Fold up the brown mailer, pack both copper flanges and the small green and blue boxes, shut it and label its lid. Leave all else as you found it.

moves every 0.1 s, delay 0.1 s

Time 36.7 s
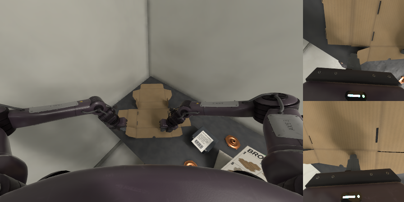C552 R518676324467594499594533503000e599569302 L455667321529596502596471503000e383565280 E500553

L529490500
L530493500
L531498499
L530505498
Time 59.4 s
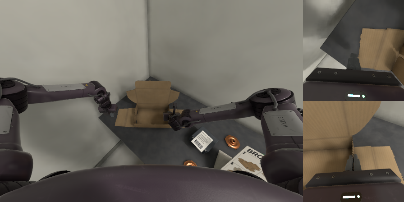C552 R532667356499570571600500502001e597567304 L425670348500600501600500500000e395553297 E500553

L503527502
L503523501
L504511500
L510504499
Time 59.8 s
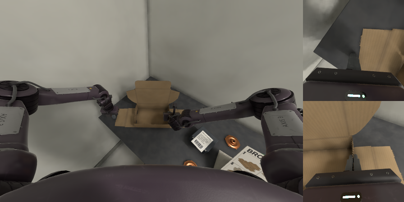C553 R532667356499570571600500502001e596567304 L426678349500600500600500500000e398559300 E500553

L517503498
L517500497
L510496498
L508491499
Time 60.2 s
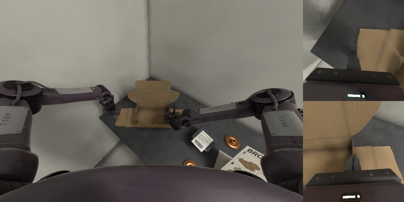C552 R532667356499570571600500501001e597567304 L429678348499600500600501501000e400559300 E500553

L508486500500500497500
L511483500500500487500
L515481500499501476500
L520480500500501470500
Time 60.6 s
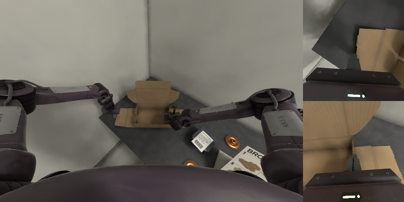C552 R532667356499570571600500501001e597567304 L430672348510599500599490501000e393556295 E500553

L526481500500500469500
L531485500500500471500
L532489500500501474500
L526497499500501481500
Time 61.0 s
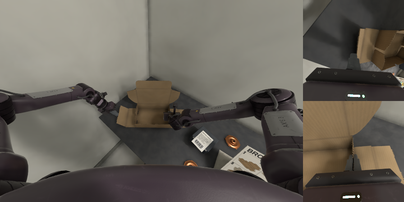C552 R533667357500570571600500501002e598567305 L439665349551586501586449500000e388560288 E500553

L515501499500500489500
L508512499
L505522499500500500500
L504525500500500503500
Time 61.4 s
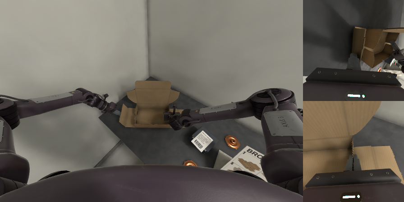C552 R532667356499570571600500502001e597567304 L444668348562578501578438500000e388565289 E500553

L503522500500500504500
L503513500
L504502499
L506487499500500499500
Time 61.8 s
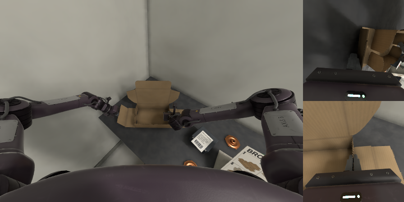C553 R532667356499570571600500501001e597567304 L445676348559581500581441500000e391567290 E500553

L510477500501500497522e494489497
L511476500502498497500e491490493
L513478500504496497540e489492489
L515483499507495498540
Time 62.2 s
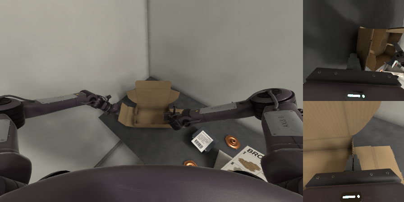C552 R532667356499570571600500501001e597567304 L449667348562579503579438501000e386563287 E500553

L516488499508494499540
L512494499505496499540
L506500499501499500534
hold
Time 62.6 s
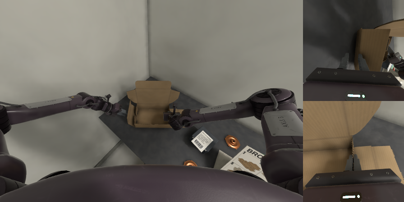C552 R532667357499570571600500501001e597567305 L453662349562577515578437500043e383563283 E500553

L501500499
hold
hold
L518494500505496502500
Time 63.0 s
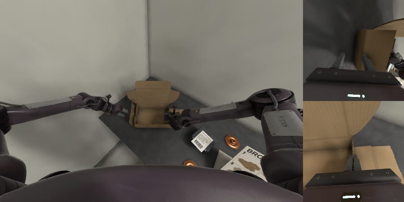C552 R532667356499570571600500501001e597567304 L454663348562577514578437500056e383563283 E500553

L534488501510492504500
L536488504512491508500
L530491508513491512505
L524497510513492515500
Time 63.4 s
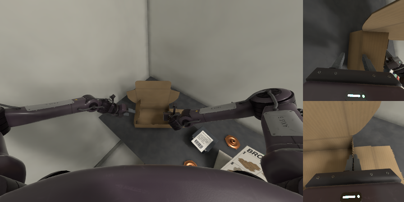C552 R532667357499570571600500501001e597567305 L465659350552579532584445501055e384563284 E500553

L519505511512494518500
L513513511510496522500e532505533
L509515510507497525495
L504515507503499522500
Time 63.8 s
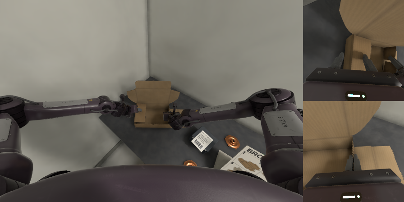C552 R532667357499570571600500501001e597567305 L472661355524584548596472501061e396565297 E500553

L500514504500500517489
L497515500497500512500
L495514499496500508485
L493515498496500507500
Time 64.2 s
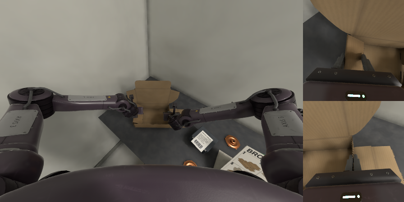C552 R531667356499570571600500502001e596567304 L472667356505588547600494501044e406568303 E500553

L493514498497500505488
L493511499498500503500
L492508500498500502471
L493505500498500501500
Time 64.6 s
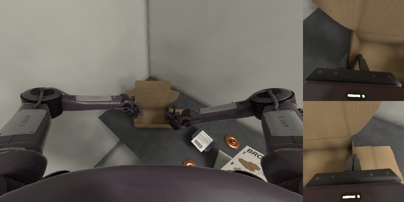C552 R531667356498570571600500502001e596567304 L470671355500590544600500501024e408569304 E500553

L496501500
L500498500
L500496500
hold
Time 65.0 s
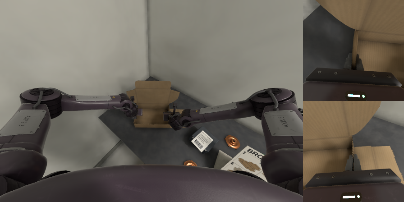C552 R532667356498570571600500502001e597566304 L469672355500591542600500501009e408569304 E500553

hold
hold
hold
hold
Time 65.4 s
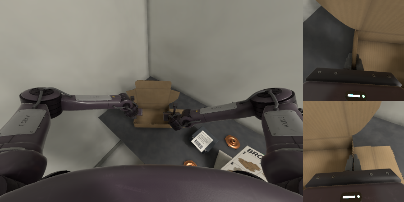C553 R532667356498570571600501502001e597566304 L469671355499591542600501501009e408569304 E500553

R499508497498499499506 L500504500500500499506
L500509500
L500511499
L500514499500499500500
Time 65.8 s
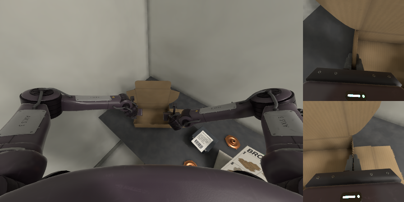C552 R532667357499570571600500502001e597567305 L469672356500591542600500501009e408569304 E500553

L500518499500499500506
L501519499
L500519499
L500518500501500500516
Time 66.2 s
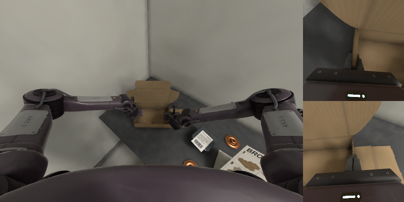C552 R532667357499571571600500502002e597567305 L469675356499591541600500502010e409571305 E500553

L500516500
L499514501504500501500
hold
L498514502505500502500
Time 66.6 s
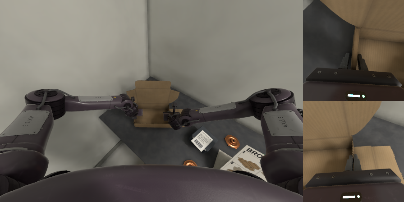C552 R532667357499571571600500502002e596567305 L469676356500592539600499501026e409571305 E500553

L496515502505500509500
L494515502505500515500
L496516502506500511500
L497517501
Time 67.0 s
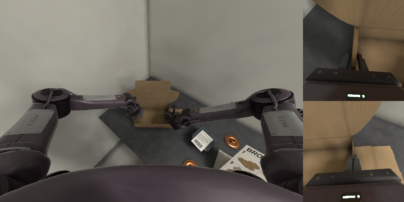C552 R532667357499571571600500502002e596567306 L468676356490592538599511499026e415572308 E500553

L497518501
hold
hold
hold
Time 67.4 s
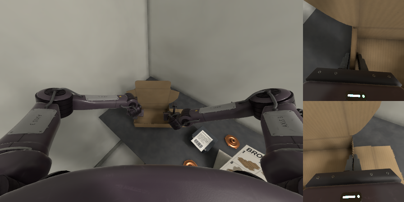C552 R532667358499571571600500502002e596567306 L468676356490592539599511499026e415572308 E500553

R499508498499499500523 L499510500505497495500
L502503500505497489474
L501502500505498492500
hold
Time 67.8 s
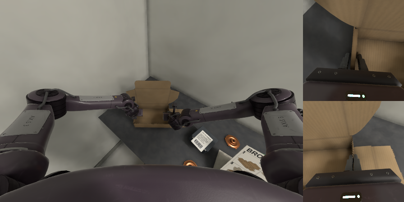C552 R531667356498571570600500502018e597567304 L469675355500592540600500501018e409571304 E500553

R501507497499499499500 L498504499
R500506497
hold
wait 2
R500501498500500500500
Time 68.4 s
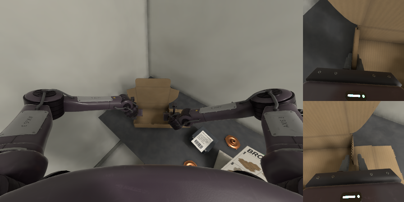C553 R531668356498572569600500503025e597567304 L469675355499591541600500502009e409571303 E500553

R500482498496501500500
R504461498492501500475e517489490
R520462494487501500500e522483486
R537478489482501500500e525482482 Le502500501
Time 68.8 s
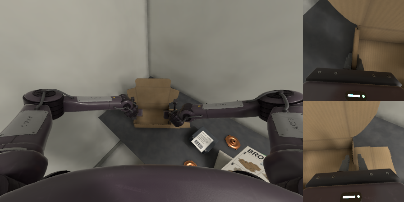C553 R533657355499578562600500502025e604563299 L469675355499591541600500501009e409571303 E500553

R549494484478501500500
R554505482475500500500
R555515484475500500500
R553523487476500500500
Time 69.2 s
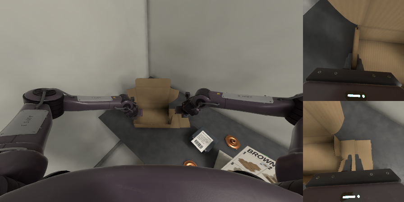C553 R554656348499594533600500502000e614557290 L469675355499591541600500501009e408570304 E500553

R551530492477500499500
R546530496479500499500
R527517499487500500500
R508504499
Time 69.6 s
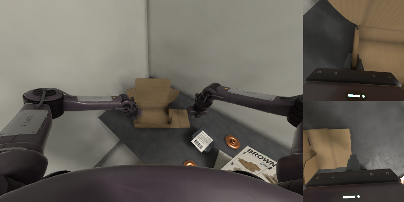C553 R576668346500600501600500501000e611560293 L468675355499591541600500501009e408570303 E500553

hold
R499499499
hold
hold
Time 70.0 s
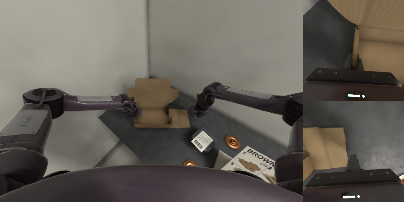C553 R576668346500600500600500502000e611560293 L469675355499591541600500501009e408570303 E500553

R499500500
R498500501
hold
hold
hold
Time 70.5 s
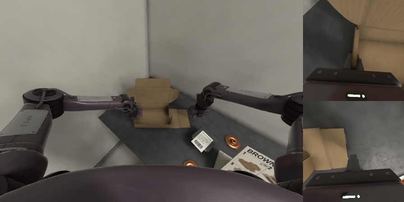C553 R576669346500600500600500502000e611560293 L469675355499591541600500501009e408570303 E500553

R498513500500501500500
R496524501
R495521501e488509510
R495512501
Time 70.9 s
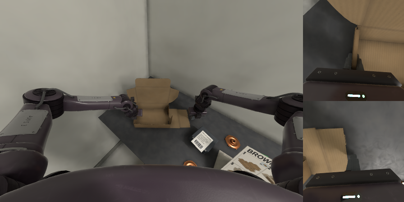C553 R575676347500600500600500501000e607564296 L468675355499591541600500501009e408570303 E500553

R490505500
R485501499
R488498499
R492494498
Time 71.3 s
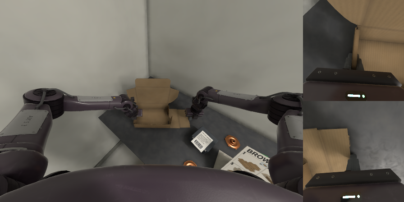C553 R572677347501600500600499500000e605565297 L468675355499591541600500501009e408570303 E500553

R493489499500500501500
R492486499500500503500
R489484498500500513500
R487483499500500524500
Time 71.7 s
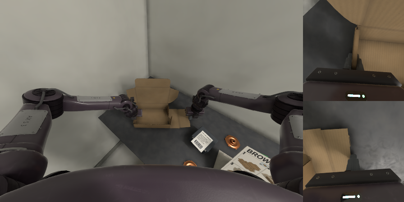C553 R571672347494600500600506499000e609562294 L468675355499591541600500501009e408570303 E500553

R481481499501499529500
R475481499501499530500
R470484499501499530500
R470490498500499527500
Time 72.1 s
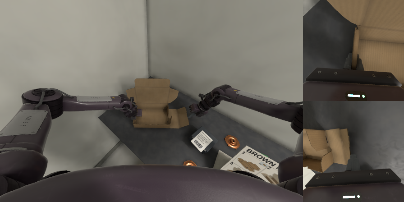C552 R563664347453588500588547500000e616563286 L467675355499591541600500501009e407570304 E500553

R475497498500499519500
R482506498500500510500
R489516499
R496522499500500500500
